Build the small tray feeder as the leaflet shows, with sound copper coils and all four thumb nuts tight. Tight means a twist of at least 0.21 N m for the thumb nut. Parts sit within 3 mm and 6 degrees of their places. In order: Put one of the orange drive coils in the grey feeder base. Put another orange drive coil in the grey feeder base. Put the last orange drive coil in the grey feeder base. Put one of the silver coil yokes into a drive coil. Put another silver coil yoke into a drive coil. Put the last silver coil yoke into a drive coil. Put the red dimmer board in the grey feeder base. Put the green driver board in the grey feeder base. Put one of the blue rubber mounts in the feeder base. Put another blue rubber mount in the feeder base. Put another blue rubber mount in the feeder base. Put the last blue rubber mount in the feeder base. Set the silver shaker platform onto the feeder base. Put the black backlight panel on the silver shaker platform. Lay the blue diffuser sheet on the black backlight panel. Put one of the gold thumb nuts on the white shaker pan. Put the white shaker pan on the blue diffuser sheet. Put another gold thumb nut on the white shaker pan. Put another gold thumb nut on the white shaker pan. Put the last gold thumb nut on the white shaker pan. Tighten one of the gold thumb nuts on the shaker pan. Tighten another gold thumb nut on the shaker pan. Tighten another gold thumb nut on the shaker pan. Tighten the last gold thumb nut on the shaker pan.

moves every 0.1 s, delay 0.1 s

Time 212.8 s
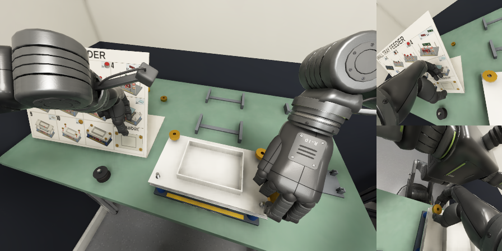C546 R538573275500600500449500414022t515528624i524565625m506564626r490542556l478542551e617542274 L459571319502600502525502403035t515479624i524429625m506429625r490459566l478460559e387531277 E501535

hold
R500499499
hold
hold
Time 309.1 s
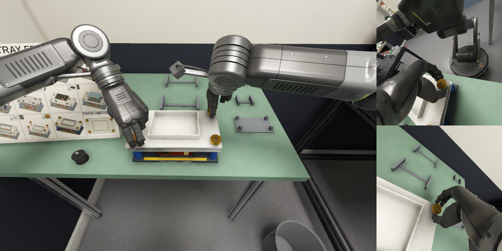C546 R518580344501600499503501600030t515525624i524570625m506569625r490542557l478541552e589532292 L461580316499600500427499568030t516476624i524432625m506431626r490458556l478458551e393541285 E501535

R501498499501445501500r500499502l500500503 L500498498501446500500t499500500i500498500r500502502l500500502
R501498499501449501500t500499500r500499506l501499503 L500498498501450500500r500501506l500501504e473494467
R501498500501451502500 L500499499501452499500r500501505l501502506
R501498501500452502500l501500502 L500499500501453499500
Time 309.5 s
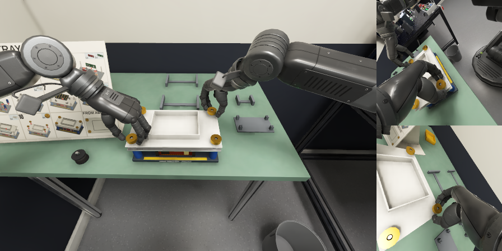C546 R518580344502600500435501576032t515524624i524570625m506570625r490541561l478540555e601539288 L461580316499600500400499500032t515477624i524430625m507431625r490460560l478459553e380540272 E501535

R501499501500453501500r500500502l500500502e489528511 L501499499501453500500m500499500r500500502l500500503e488489478
R500499500500453501500r500500502 L501498499501454500500i499500500r500500502l500500502
R500499499500454501500r500500502l500500502 L501498498500455499500
R500498500501455501500t500503500i500498500m500497500r500500503l501499503 L501499498500455499500t500498500i500503500m500504500r500500504l501501502
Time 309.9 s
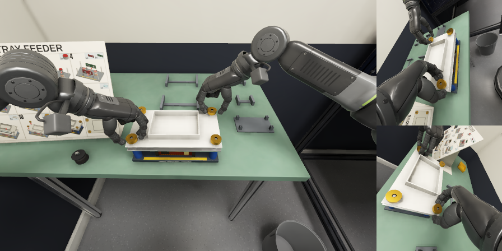C546 R518580344500600499401500510032t515523624i524570625m506570625r490541564l478540557e595550292 L461580316500600500426499433033t515477624i524429625m506429626r490460563l478460558e374535262 E501535

R500499500501455500500t500505500i500496500m500495500 L501499499500454500500t500496500i500505500m500506500e511480509
R501500500500454500500i500496500 L501499499500453501500i500505500e518483520
R501499499500463500500t500504500i500496500m500495500 L501498499501463500500t500496501i500506500m500501500
R501500498500481500500t500502500i500499500m500499500 L501499499501481500500t500497500i500501500
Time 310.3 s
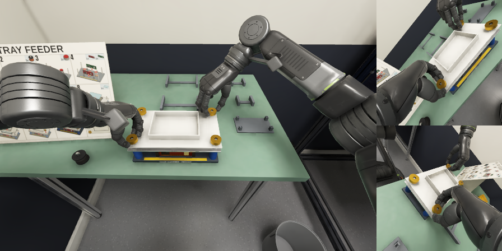C546 R518580345499600500410499456025t515528624i524568625m506567625r490540566l479539559e584551298 L461580316500600500473500404025t515473624i524433626m507433626r490460566l479461559e378530265 E501535

Rt500504499i499498499m500498499r500500499 Lt501500500i500502499m500502499
Rt501508498i499496499m500497498r500500497l500501498 Lt501495499i499503499m500504499r500500499
R501499499500500499500t501511497i499495499m500495498l501500497 Lt501491497i499506498m500506498r500500497l500500497
Rr500500497l501500497 Lt501489497i499507498m500506498
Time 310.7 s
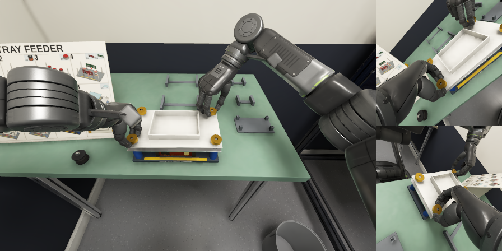C546 R518580344500600500415499447023t515529624i523567625m506566625r490541565l479539558e579551299 L461580316500600500483500401024t515473624i524434626m507434625r490460566l479461559e380529268 E501535

Ri500494498m500494498r500500497l501500497 Lt501493498i499505499m500504499r500500497
R501499498501504500500t501506498i500496499m501496499r500500497 L501498499500503500500r500500497l501500498
R502499499501520500500r500500497l500500498 L501499498499519500500l501499498
R502499499500537500500r500500497l500500498 L501499498499537500500r500500497l500499498
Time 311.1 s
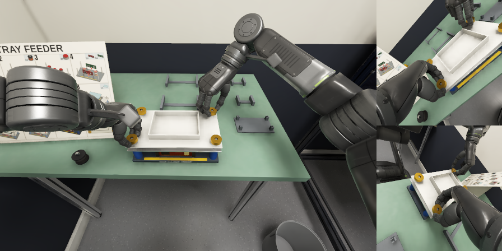C546 R518580344500600500410501457023t514529624i524567625m506566625r490540561l479539555e582551298 L461580315500600500473500404023t515472624i524434626m507435626r491460561l479460555e379530266 E501535

R502499498500545500500t502508498l500500498 L501499498500545500500r500500497l500500498
R502499498500547500500t502509498i499495499m499495498r500501497l500501498e538498482 L501499499500546500500t501492498i499506498m500505498l500500498
R502499498501546500500t502510498m499494498 L501499499500546500500t501490498i499507498r499499497l500499498
R502499499501547501500t503510498l500501499 L501499499500547499500l500499498
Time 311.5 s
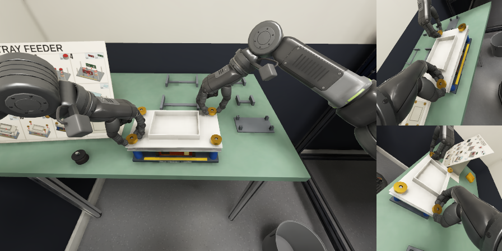C546 R518580344501600500402501520022t514529624i524567625m506566625r490541558l479540552e597550291 L461580315499600500420499440022t515472624i523435625m507435625r490460558l479460553e374537262 E501535

R501498499501548501500i499494499r499501499l500501499 L501498499500548499500
R501499498500549501500 L501498499500549500500r500499499l500499499
R501499498500549500500 L501499499500549500500t500492498i500505499
R501499498501550500500r500501499l500501499 L501499499500550500500t500493498i500504499m500503499r500498499e523504530
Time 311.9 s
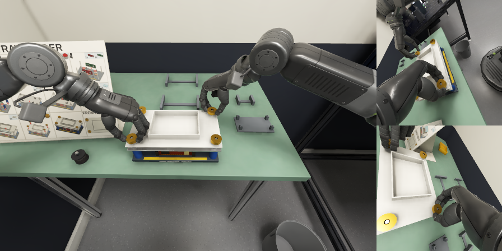C546 R518580344500600499436501577022t515530624i524567626m506566625r490542557l478541551e602545288 L461580316499600500400499503022t515472624i524435625m507435625r490459557l478458551e379542270 E501535

R500499499501553500500 L500499499500553500500
R500499499501555500500 L501498499500555500500
R499499499500557500500 L501499499500557500500e539503536
R499498499500558499500t502507498i499496499m500497499 L501499499500558500500t499495498i499504499m500502499
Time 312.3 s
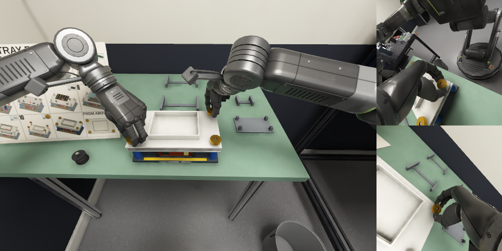C546 R518580344500600500508500600021t513530624i524566625m506565625r490542556l478542551e591539293 L461580316500600500431500572022t518473624i524436625m506435625r490457556l478458551e392544285 E501535

R499498499500559499500t502502500i500499500m500499500e448483518 L501499500500559500500t498498500i500499500m500501500e543495529
R499498499501548499500t504500500i500501500m500501500e455477510 L502499500500548501500t497501500i500498500m500499500e535490520
R499498499501509499500t506499500i500502500m500502500 L501498499501508501500t496501500i500498500m500498500
R500498499500468499500t504499500i500503500m500503500e526496490 L499499499501467501500t499502500i500498500m500497500e478498486
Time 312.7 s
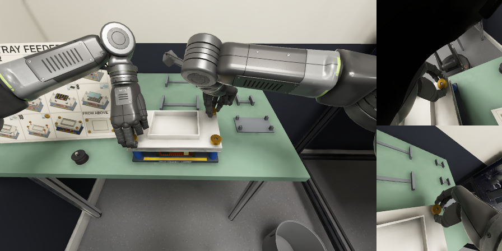C546 R518580344500600501559499581024t513527624i525567626m506565625r490542556l478542551e578533297 L461580316500600500479500598025t517474624i524433625m506435625r490457556l478458551e403542292 E501535

R501499499499446500500t502498500i500503500m500503500 L499499499500446501500t499502500i500498500m500497500
R501498499499442500500t500498500i500503500m500504500 L500499499500442501500t500503500i500497500m500497500e460500470
R501499499500442500500t500498500e542516482 L500498499500441500500
R501499499500444501500t500498500r500499502l500499501 L500498499501443499500t499501500m500498500r500502503l500502502
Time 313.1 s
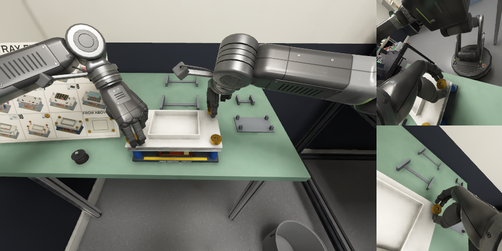C546 R518580344501600499485501599030t514525624i525571626m506569625r490542556l478542551e595536290 L461580316499600499416499555031t516477624i524430625m506431625r490457556l478458551e387541280 E501535

R501498499500447501500r500497503l501497503 L500498499501447499500r500503504l500501502
R501499499500450501500i499500500r500498506l500499504 L500499498501450499500m500499500r500502506l501502505e474495467
R501499500500452501500l501498504 L500499499501452500500l500500504
R501499501500453501500i499499500r500500503l501499505 L501499500501452500500r500501503l500500503
